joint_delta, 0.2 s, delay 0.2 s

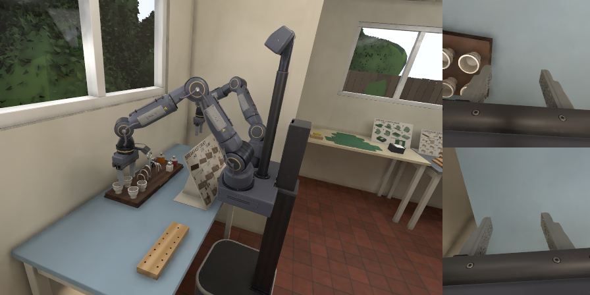R joints 6 38 -12 80 -14 58 -12, 535 -347 179, 0 0 -100, -8 100 0, 66. L joints -6 36 -51 84 13 59 -33, 463 452 204, 0 0 -100, -15 99 0, 64. Torso joints 593. Base. Camera -164 1097 721, 31 -88 -37, -92 -37 11

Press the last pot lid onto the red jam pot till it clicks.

L532502507480507506481505 B500500500
